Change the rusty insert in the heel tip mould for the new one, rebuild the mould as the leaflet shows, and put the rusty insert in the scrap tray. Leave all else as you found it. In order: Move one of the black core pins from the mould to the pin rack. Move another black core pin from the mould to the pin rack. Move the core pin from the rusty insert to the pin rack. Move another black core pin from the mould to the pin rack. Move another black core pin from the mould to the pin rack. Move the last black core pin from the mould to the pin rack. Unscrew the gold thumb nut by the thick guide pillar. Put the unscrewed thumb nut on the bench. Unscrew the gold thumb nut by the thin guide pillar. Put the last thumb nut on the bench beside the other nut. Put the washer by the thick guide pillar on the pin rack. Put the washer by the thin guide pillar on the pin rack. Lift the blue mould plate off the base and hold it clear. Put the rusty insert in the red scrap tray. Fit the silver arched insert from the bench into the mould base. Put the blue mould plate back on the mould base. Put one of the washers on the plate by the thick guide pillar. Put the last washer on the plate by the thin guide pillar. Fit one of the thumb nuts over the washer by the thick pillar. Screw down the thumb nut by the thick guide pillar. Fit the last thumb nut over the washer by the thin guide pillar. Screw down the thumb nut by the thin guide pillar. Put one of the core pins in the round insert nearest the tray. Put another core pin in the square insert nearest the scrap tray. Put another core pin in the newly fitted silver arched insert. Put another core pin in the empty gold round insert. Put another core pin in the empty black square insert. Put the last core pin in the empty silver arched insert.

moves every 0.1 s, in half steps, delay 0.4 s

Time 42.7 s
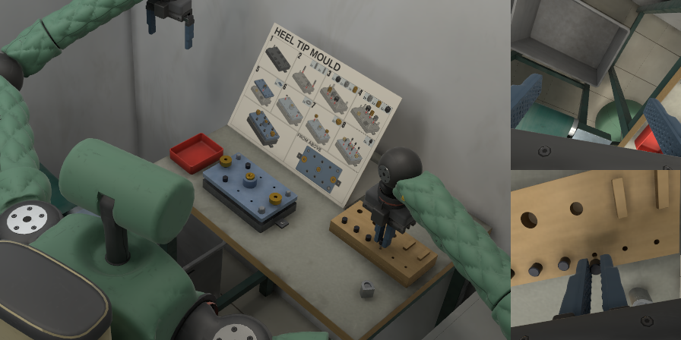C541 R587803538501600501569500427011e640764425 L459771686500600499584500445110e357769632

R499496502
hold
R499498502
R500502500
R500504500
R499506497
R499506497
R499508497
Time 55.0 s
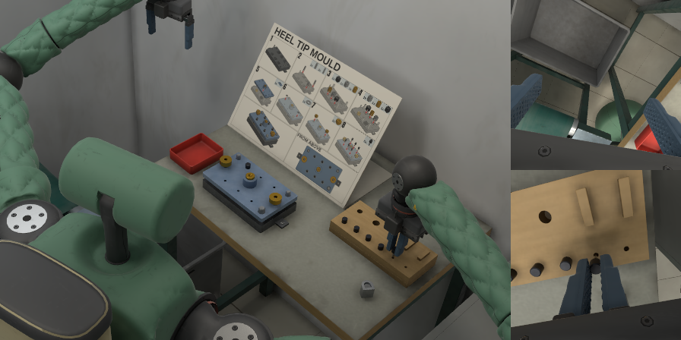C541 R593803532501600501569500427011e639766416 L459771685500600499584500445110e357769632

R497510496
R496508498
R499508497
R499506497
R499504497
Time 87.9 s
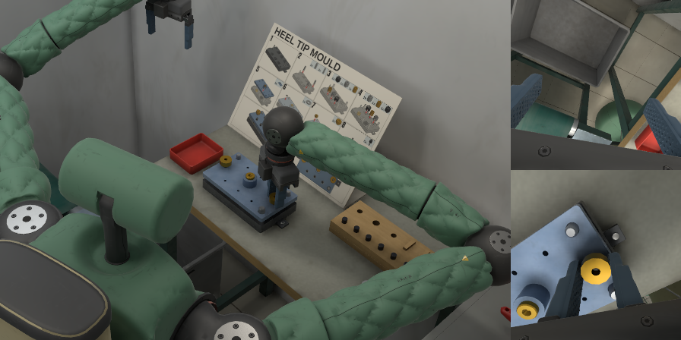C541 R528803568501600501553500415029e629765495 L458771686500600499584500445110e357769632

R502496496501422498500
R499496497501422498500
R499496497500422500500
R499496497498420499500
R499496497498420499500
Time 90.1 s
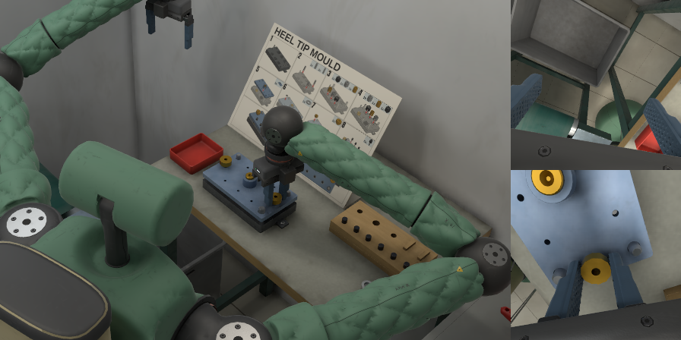C541 R528803568500600500583500555029e628776499 L458771685500600499584500445110e357769632

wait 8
R501498498500500500516
hold
hold
hold
hold
hold
hold
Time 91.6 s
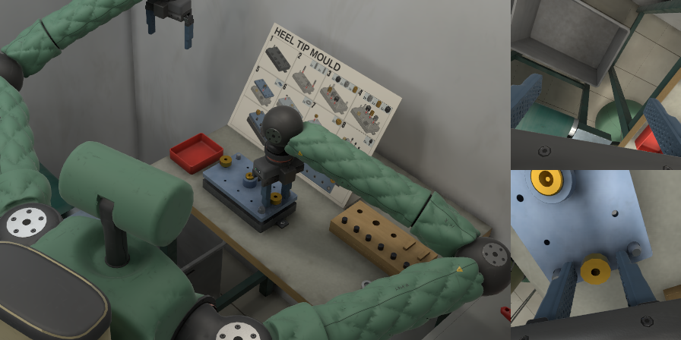C541 R528803568500600500583500555045e628776499 L458771686500600499584500445110e357769632

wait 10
R500498496500514500500
R500498496500538500500
R499496497500556500500
R499496497502564501500
R499498497502564501500
R502498496500564500500
R502498496500562500500
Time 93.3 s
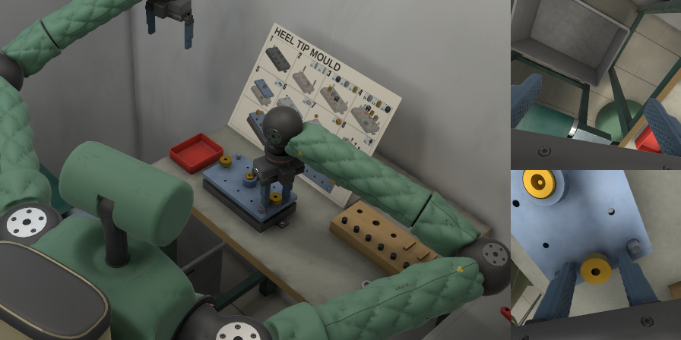C541 R528803568500600500592500539045e628775498 L458771686500600499584500445110e357769632

R501496498500562500500
R499496497500562500500
R499498497500564500500
R499498497502562501500
R501498498502562501500
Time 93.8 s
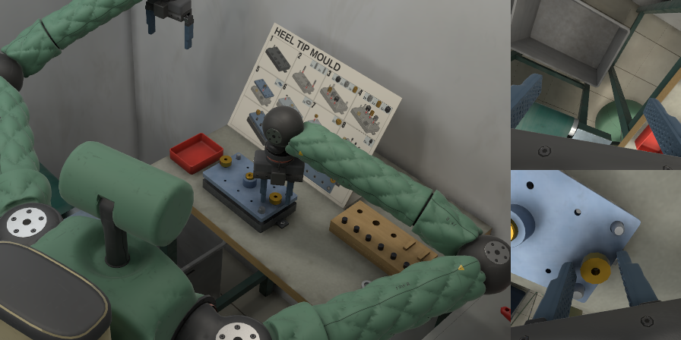C541 R528803568500600501598500482045e629773497 L458771686500600499584500445110e357769632

R501496498500564500500
R501496498500562500500
R499498497500562500500
R500498496500562500500
R502498496500562500500
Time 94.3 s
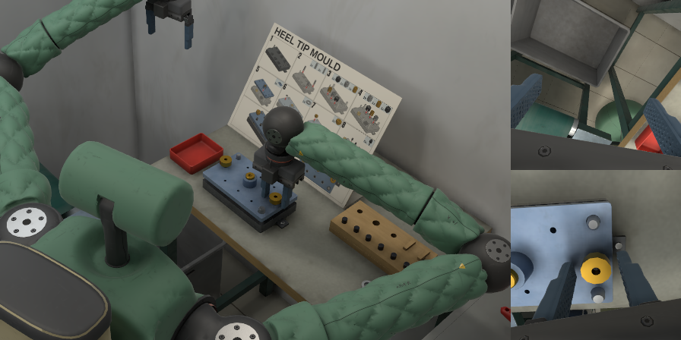C541 R528803568500600501576500435045e629771497 L458771686500600499584500445110e357769632

R501498498502562501500
R501498498502564501500
R499496497500564500500
R499496497500562500500
R499498497500562500500
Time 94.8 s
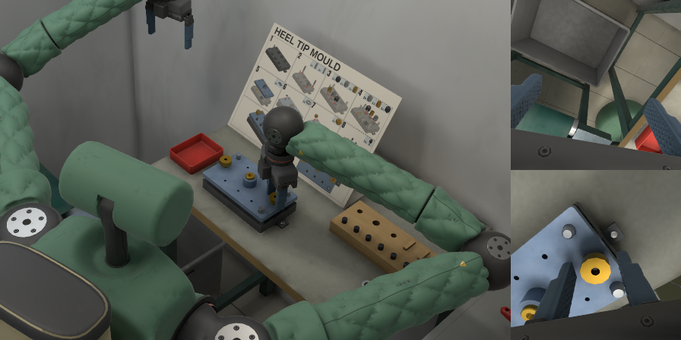C541 R528803568501600500529500404045e629769496 L458771686500600499584500445110e357769632

R502498496500562500500
R502496496500564500500
R501496498502564501500
R501498498502562501500
R499498497500562500500
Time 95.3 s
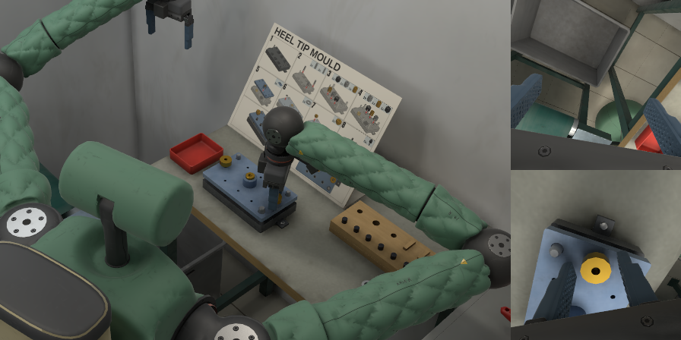C541 R528803568501600500466500406045e629766495 L458771686500600499584500445110e357769632

R499498497500548500500
R501498498500524500500
R502498496
hold
hold
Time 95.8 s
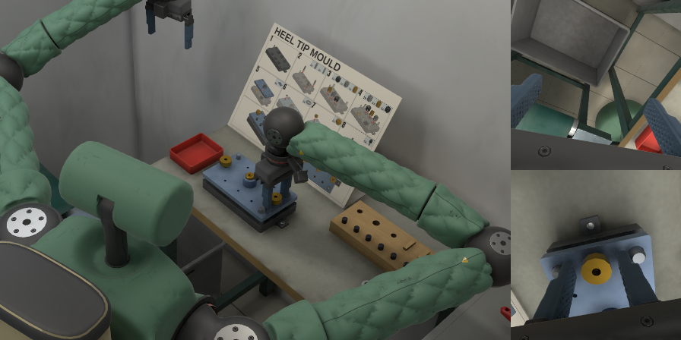C541 R528803568501600500420500440045e629763495 L458771686500600499584500445110e357769632

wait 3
R499496497500500500492
hold
hold
R501498498500500500492
hold
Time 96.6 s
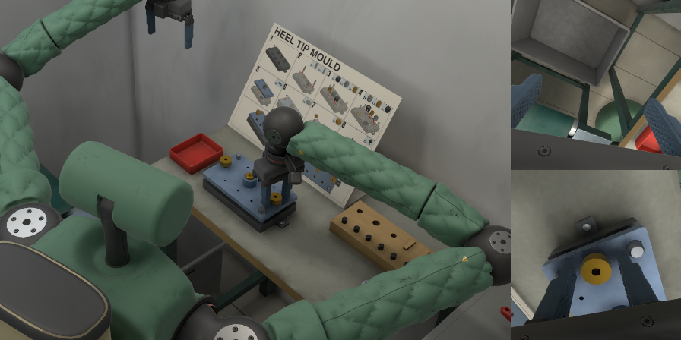C541 R529803568501600500417500445045e629763494 L458771686500600499584500445110e357769632

R501498498500500500492
hold
hold
hold
hold
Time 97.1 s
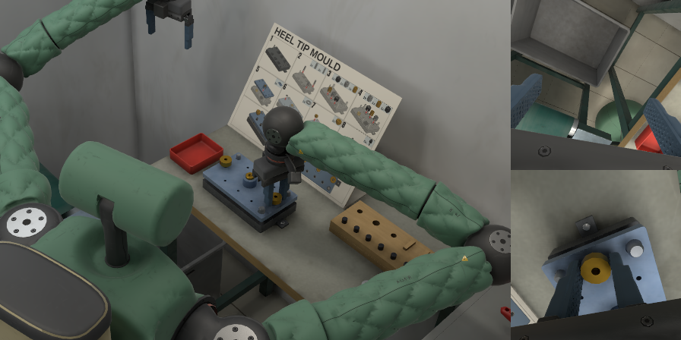C541 R529803568501600499416500445029e629763495 L458771686500600499584500445110e357769632

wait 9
R500498496
hold
hold
hold
R501498498
hold
hold
hold
hold
hold
R501498498500482500500
R499498497500450500500
R499498497500426500500
R499498497500418500500
R500496496502420501500
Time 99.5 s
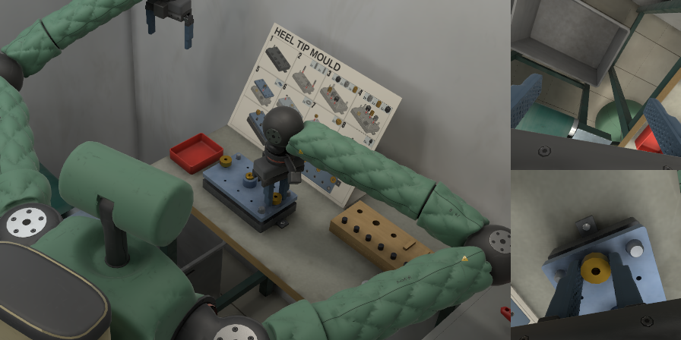C541 R529803568501600499417500444029e629763495 L458771686500600499584500445110e357769632

R500496496500420500500
R502496496500420500500
R501496498500418500500
R501496498500418500500
R501496498500418500500
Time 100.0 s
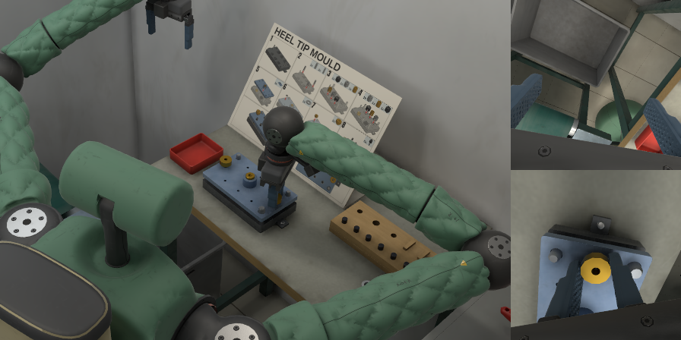C541 R528803568501600500477500403029e629769496 L458771686500600499584500445110e357769632

R501496498500420500500
R499496497500422500500
R499496497500420500500
R500496496500420500500
R500496496500420500500
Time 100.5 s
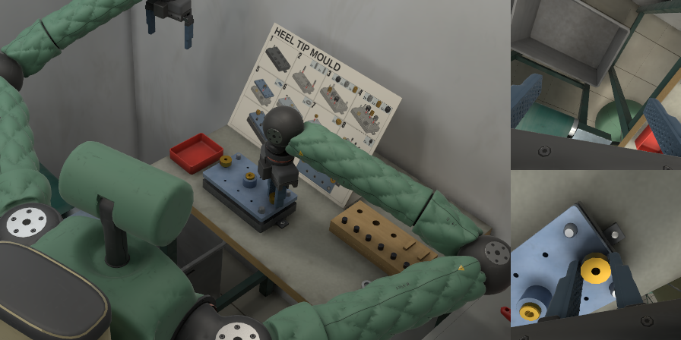C541 R528803568501600501550500413029e629774498 L458771686500600499584500445110e357769632

R502496496500418500500
R501496498500418500500
R501496498500420500500
R501496498500418500500
R501498498500420500500
